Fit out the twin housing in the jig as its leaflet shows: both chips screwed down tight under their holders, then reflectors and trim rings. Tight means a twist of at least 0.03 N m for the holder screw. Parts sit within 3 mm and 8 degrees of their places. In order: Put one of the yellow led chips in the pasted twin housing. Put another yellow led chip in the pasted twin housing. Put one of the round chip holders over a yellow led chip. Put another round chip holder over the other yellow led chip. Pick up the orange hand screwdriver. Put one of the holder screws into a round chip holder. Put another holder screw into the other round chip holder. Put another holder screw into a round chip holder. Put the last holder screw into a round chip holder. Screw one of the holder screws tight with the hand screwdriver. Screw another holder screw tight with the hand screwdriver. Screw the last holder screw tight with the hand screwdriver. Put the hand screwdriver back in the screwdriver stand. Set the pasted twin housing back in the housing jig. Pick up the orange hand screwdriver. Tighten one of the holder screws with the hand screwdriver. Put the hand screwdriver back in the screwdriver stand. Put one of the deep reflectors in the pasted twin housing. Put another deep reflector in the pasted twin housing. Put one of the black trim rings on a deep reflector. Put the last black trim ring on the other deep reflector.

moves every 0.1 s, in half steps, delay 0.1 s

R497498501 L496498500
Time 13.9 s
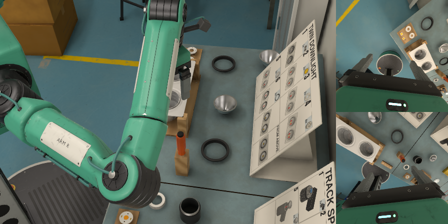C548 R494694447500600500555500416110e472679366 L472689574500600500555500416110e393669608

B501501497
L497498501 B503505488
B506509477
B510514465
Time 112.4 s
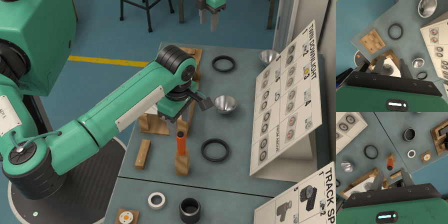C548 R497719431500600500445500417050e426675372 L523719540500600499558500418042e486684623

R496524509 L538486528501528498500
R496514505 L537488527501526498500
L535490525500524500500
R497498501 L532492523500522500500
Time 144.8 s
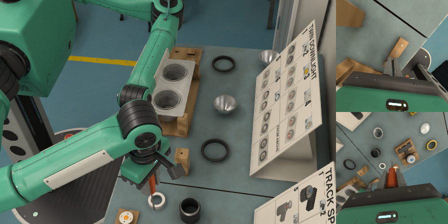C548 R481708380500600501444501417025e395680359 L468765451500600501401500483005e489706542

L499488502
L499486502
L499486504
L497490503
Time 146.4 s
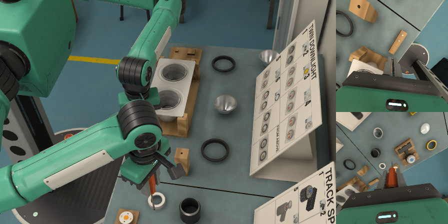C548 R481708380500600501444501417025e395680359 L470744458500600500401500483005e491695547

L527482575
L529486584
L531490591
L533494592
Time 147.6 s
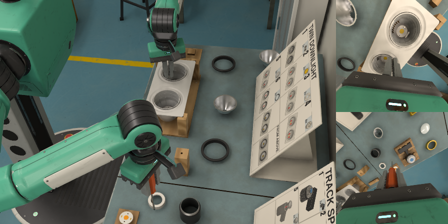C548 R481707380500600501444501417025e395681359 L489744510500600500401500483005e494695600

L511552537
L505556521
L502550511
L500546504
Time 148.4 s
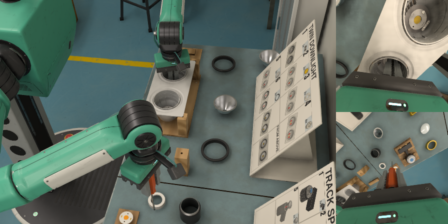C548 R481708380500600501444500417025e395681359 L491761516500600500401500483005e491705609

hold
L499500502
hold
L499502502
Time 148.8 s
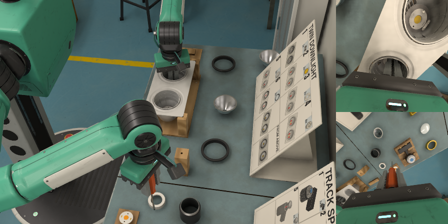C548 R481708380500600501444500417025e395681359 L491761516500600500401500483005e491705609

L499502502
L499502502
hold
L497502501
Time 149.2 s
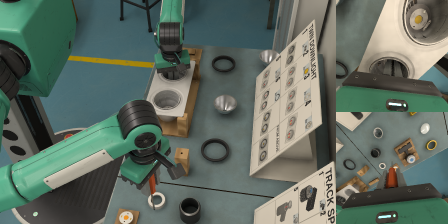C548 R481708380500600501444500417025e395681359 L492762516500600500401500483005e491705609

hold
L499498502
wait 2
L497498503
hold
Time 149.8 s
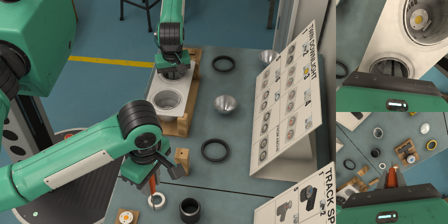C548 R481708380500600501444500417025e395681359 L492762516500600500401500483005e491705609

hold
hold
hold
L497498501
L497500503
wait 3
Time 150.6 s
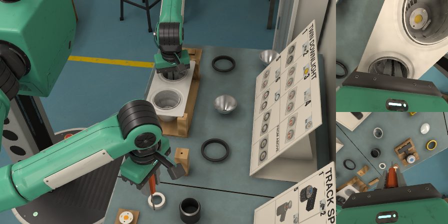C548 R481708380500600501444500417025e395681359 L491762516500600500401500483005e491705609

L497500501
hold
L499500502
L499500502
hold
L499500502
hold
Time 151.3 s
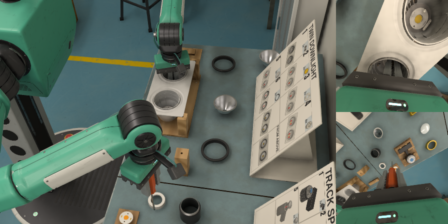C548 R481708380500600501444500417025e395681359 L491762516500600500401500483005e491705609

hold
L497498501500500500505
hold
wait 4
L499494502
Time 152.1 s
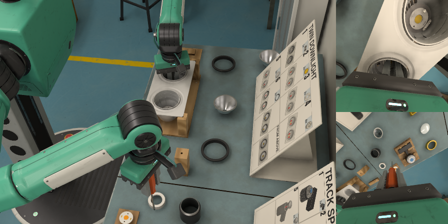C548 R481708380500600501444500417025e395681359 L491762516500600500401500483009e491705609

L499488502
L499476504
L497466503
L497456501
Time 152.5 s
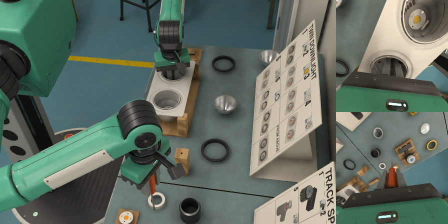C548 R481708380500600501444500417025e395681359 L491759516500600500401500483009e491704609

L497448497
L494440487500492500500
L490440477500482500500
L485452466500474500500
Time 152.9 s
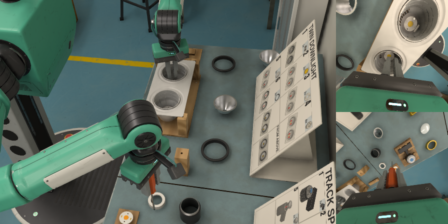C548 R481707380500600500444500417025e395681359 L491748514500600500402500479009e492699608

L481468456500470500500
L478480442500468500500
L474486430498466499500
L469488419498464499500
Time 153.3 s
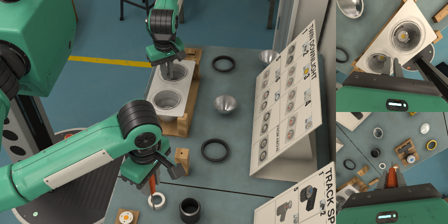C548 R481708380500600500444500417025e395681359 L487742503500600501409500458009e495695597

L467490414498464499500
L466494412500464500500
L466496412500464500500
L466498412498464499500
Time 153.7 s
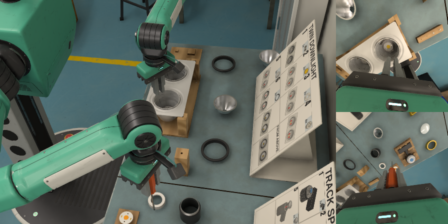C548 R481708379500600500444500417025e395681359 L480740484500600501424500435009e497694578

L464502411498462499500
L463504413498462499500
L465506413498464499500
L469508419498466499500
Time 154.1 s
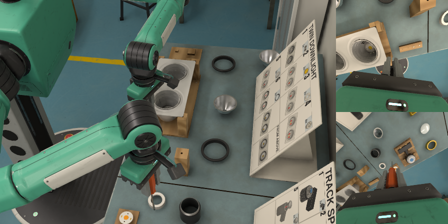C548 R481708380500600500444500417025e395680359 L473741465500600500444500417009e494694557

L472510429498466499500
L476518441498468499500
L478528451498470499500
L484542464498470499500
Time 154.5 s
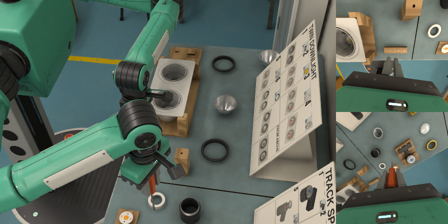C548 R481708380500600501444500417025e395680359 L468744450500600500466500406009e489695542

L489554479498472499500
L495556492498478499500
L499550497498484499500
L500544500500490500500
